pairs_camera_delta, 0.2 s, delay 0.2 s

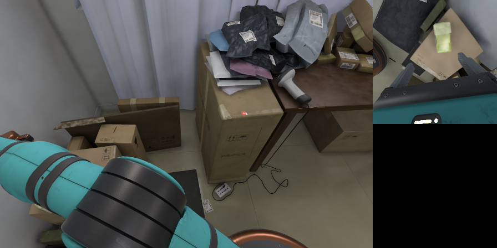R -550 198 679, 1 61 79, -89 -35 28, 110. Camera 1335, -1 -61 -79

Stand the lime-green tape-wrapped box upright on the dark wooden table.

position x=-33 y=+42 z=+56 rotation rx=+0.3 ry=+2.4 rz=+3.1
